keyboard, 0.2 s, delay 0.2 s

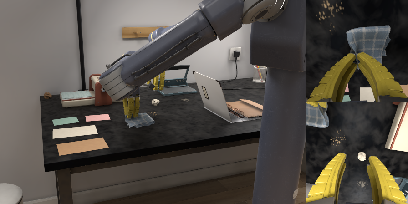R 10 396 1488, -9 100 -4, -38 0 93, 61. L -94 477 1299, 0 100 0, 38 0 -93, 1. Camera 1256, 0 30 95, 100 0 0

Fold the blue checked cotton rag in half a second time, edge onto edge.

R> x1 L> d1 r15 s2
